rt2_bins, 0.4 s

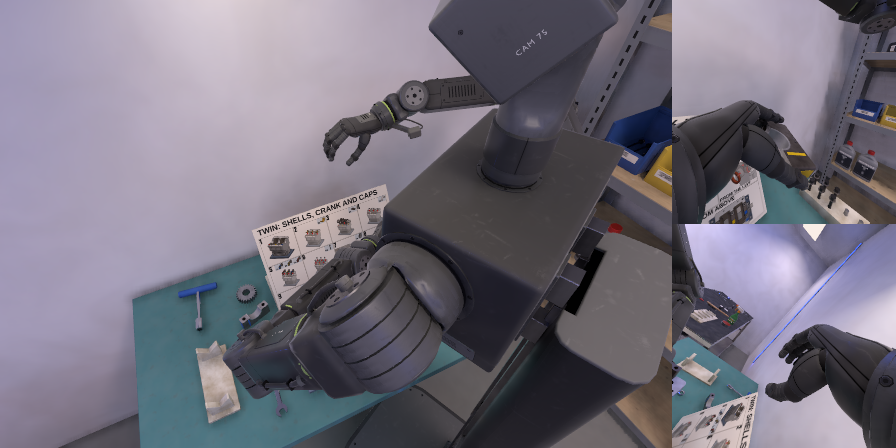R 429 -140 492, 22 50 -83, 37 75 55, 39, tips 13 14 104, 18 65 105, 3 65 105, -10 66 102, -23 68 92. L 268 -211 292, -47 -71 -52, -66 68 -33, 81, tips 10 5 105, 18 -89 104, 3 -97 103, -10 -95 99, -23 -84 88. Base. Camera -23 361 976, 48 -50 -72, -75 -66 -4

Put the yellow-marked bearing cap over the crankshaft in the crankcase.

0 126 133 130 131 126 131 132 128 128 128 128 128 128 128 128 128 128 128 128 128 128 128 155 143 153 98 161 143 34 128 128 128 128 128 128 128 128 128 128 128 128 128 128 128 128 128 128
